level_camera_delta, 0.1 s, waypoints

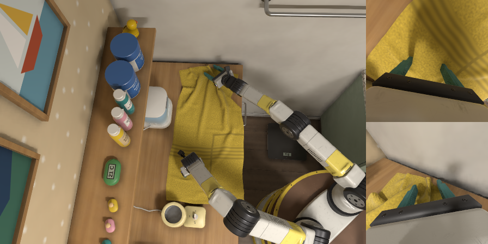R 26 1621 864, -54 51 67, 77 0 63, 61. L -82 1632 293, -2 100 4, 88 0 47, 87. Camera 2526, -8 94 32, 100 8 0

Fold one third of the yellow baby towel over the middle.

R500500500500500500500 L500503499500500499501
